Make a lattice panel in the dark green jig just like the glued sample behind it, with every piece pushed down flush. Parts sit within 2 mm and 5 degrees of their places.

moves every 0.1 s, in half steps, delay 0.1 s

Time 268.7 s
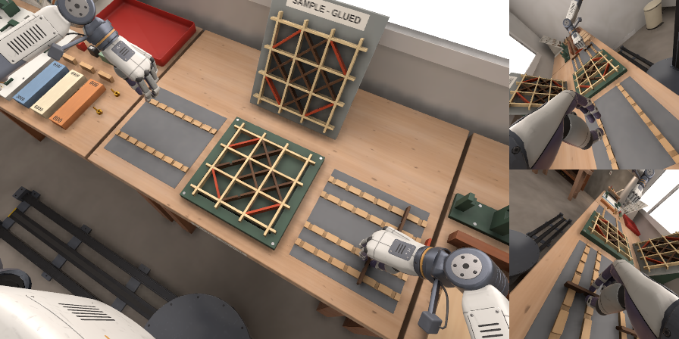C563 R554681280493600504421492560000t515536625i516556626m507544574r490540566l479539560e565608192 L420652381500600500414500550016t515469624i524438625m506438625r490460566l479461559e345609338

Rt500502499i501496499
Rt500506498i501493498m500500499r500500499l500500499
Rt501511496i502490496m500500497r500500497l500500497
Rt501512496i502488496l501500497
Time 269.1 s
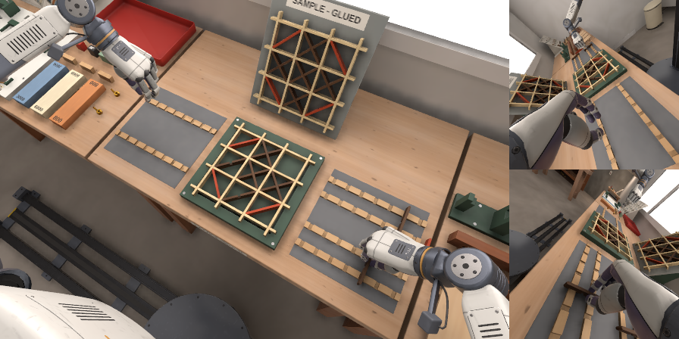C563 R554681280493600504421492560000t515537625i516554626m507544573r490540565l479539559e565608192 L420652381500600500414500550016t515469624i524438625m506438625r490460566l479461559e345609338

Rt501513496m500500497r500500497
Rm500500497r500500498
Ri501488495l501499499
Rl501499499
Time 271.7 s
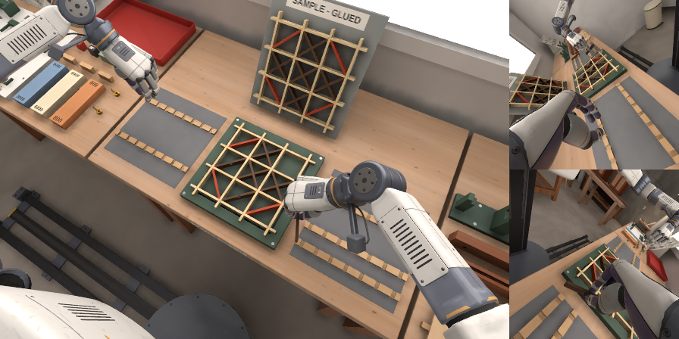C563 R509668306493600499402493516000t515537625i516553626m507544569r490540561l480538554e561602231 L420652381500600500414500550016t515469624i524438625m506438625r490460566l479461559e345608338

R395500556500466500500e450504608
R400500555500468500500e442508606
R404502551500470500500e439508596
R418506544502476500500e444512578
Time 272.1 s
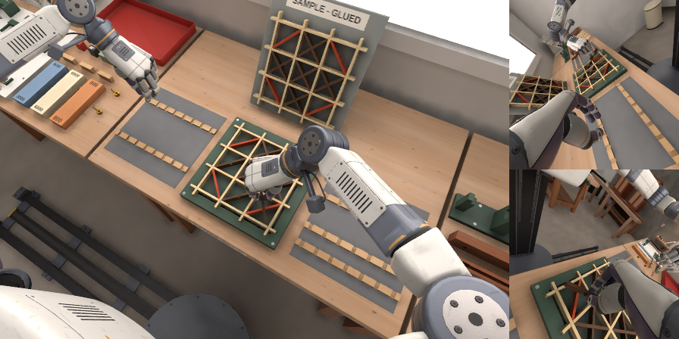C563 R489668317493600498400493494000t515537625i516553626m507544569r490540561l480538554e550603252 L420652381500600500414500550016t515469624i524438625m506438625r490460566l479461559e345609338

R433514535502484500500e451512560
R454518527502492500500
R471522516500496500500
R487518509
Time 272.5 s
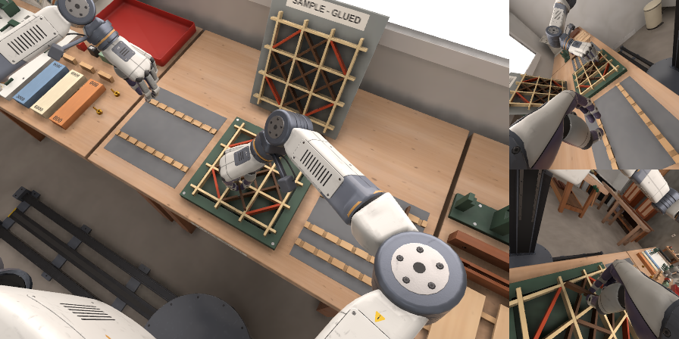C563 R479672323494600497401493486000t515537625i516553626m507544569r490540561l480538554e543606262 L420652381500600500414500550016t515469624i524438625m506438625r490460566l479461559e345609338

R496514504
R500506500
hold
hold
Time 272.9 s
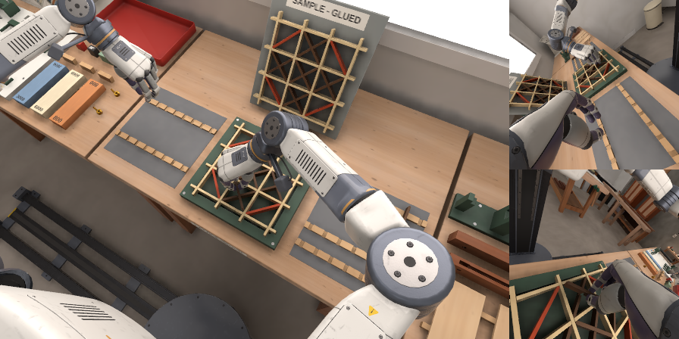C563 R479674323494600497401493485000t515537625i516553626m507544569r490540561l480538554e542607263 L420652381500600500414500550016t515469624i524438625m506438625r490460566l479461559e345609338

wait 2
R500498498510500501500
R498498496516502503500
R498500496514502503500
R500504498
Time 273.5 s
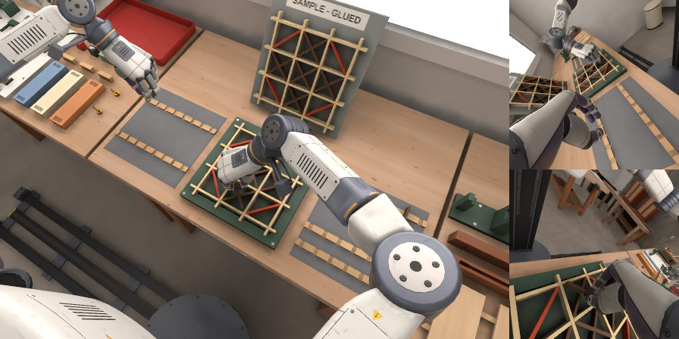C563 R478673323493600504401493486000t515537625i516553626m507544569r490540561l480538554e545607260 L420652381500600500414500550016t515469624i524438625m506438625r490460566l479461559e345609338

R500506500
R500506500
R500506498
R502504496
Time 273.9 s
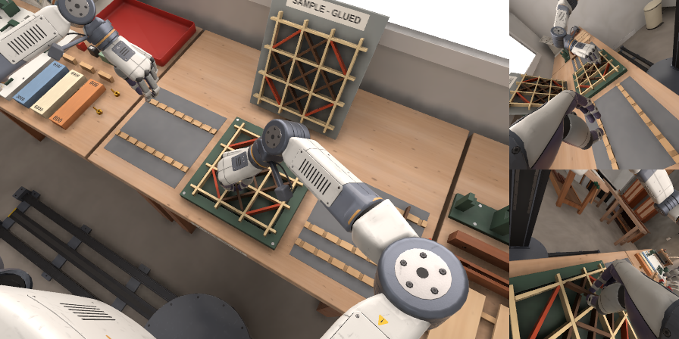C563 R478674323492600505401493486000t515537625i516553626m507544569r490540561l480538554e545608260 L420652381500600500413500550016t515469624i524438625m506438625r490460566l479461559e345609338

R502506496
R500508498
R498508502496500500500
R498506504494500498500
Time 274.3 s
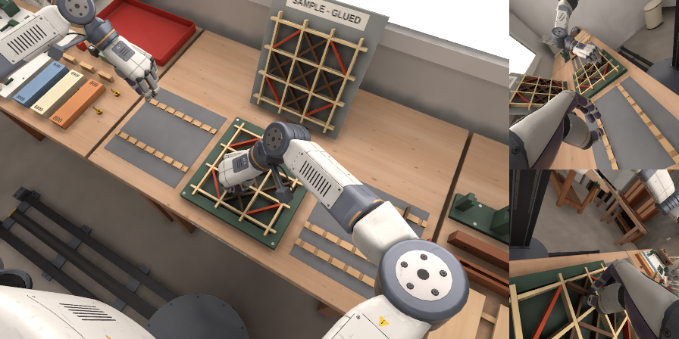C563 R479676322492600505401493486000t515537624i516553626m507544569r490540561l480538554e545609260 L420652381500600500414500550016t515469624i524438625m506438625r490460566l479461559e345609338

R500504504494500498500
R500502502
hold
hold
